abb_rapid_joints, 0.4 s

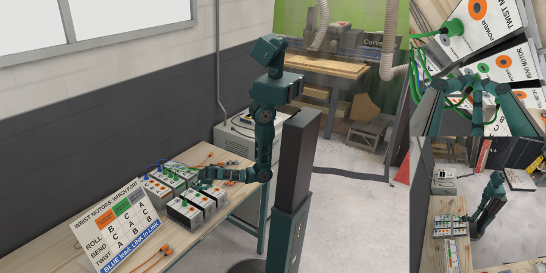R joints -47 -10 113 -58 -96 -71, 381 113 146, 47 1 -88, -40 89 -21, 10, tips 0 -20 152, 0 0 149, -17 10 152. Torso joints 839. Base. Camera -559 1183 1252, 56 -67 -48, -78 -63 -2
MoveAbsJ [-46.7,-9.6,112.5,-57.5,-96.5,-71.3], vmax, fine, tool0;
g_MoveTo 9.6;
Set_thumb [0.0,-19.7,152.4];
Set_index [-0.3,-0.2,148.8];
Set_middle [-16.6,9.6,152.3];
Set_torso [839.4];
Set_base [0.0,0.0,0.0];

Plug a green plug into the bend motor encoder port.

MoveAbsJ [-46.9,-8.4,110.0,-57.4,-97.1,-71.8], vmax, fine, tool0;
g_MoveTo 0.0;
Set_thumb [0.0,-3.5,145.0];
Set_index [-13.3,-7.6,138.6];
Set_middle [3.5,-2.5,141.0];
Set_base [-0.1,0.0,0.0];
